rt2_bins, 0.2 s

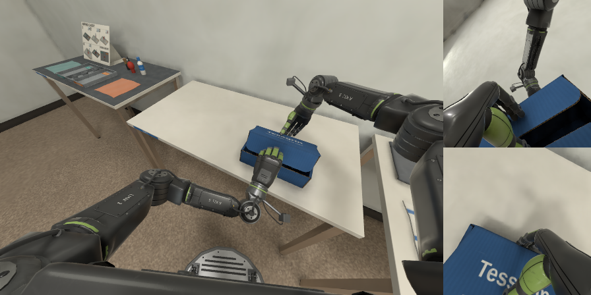R 604 -220 913, -43 47 -77, 70 -37 -61, 96, tips 15 -12 123, 21 100 126, 5 106 126, -13 106 122, -28 105 102. L 454 -168 938, 88 -42 -23, -21 9 -97, 40, tips 8 4 124, 20 -51 125, 3 -52 124, -13 -51 122, -27 -49 109. Base. Head 5 48. Camera 101 5 1354, 66 6 -75, 9 -100 0

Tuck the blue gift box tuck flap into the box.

0 128 128 127 128 127 127 0 128 128 128 128 128 128 129 129 127 128 128 128 128 128 128 131 127 124 136 141 128 146 128 128 128 128 128 128 128 128 128 128 128 128 128 128 128 128 128 128 128 128
